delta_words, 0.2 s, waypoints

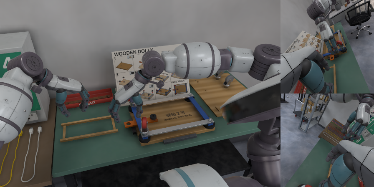R -68 622 733, 0 100 0, -97 0 -25, 67, tips 21 14 154, 30 101 155, 5 102 155. L -273 557 701, 0 100 0, -83 0 -56, 42, tips 21 -27 153, 29 -90 155, 5 -89 155. Base. Camera 771, -1 57 82, 100 3 0

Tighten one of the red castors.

R right 9 up 17 near 1 cw 2 close 5t501502500i500496500m500495500 L right 0 close 1t500500500i500500499m500500500 B500500500
